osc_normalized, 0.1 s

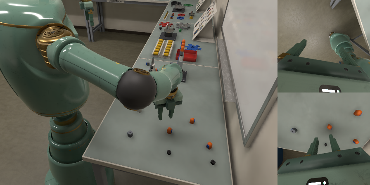R 399 -356 121, 1 1 -100, 98 -19 1, 36. L 292 437 304, 0 0 -100, 0 -100 0, 110. Base. Camera 45 -850 711, 33 72 -61, 91 -42 0

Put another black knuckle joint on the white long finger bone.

[-0.032, -0.122, -0.086, 0.002, 0.000, 0.056, 0.35, 0.000, 0.000, 0.000, 0.000, 0.000, 0.000, -1.00, 0.000, 0.000, 0.000]
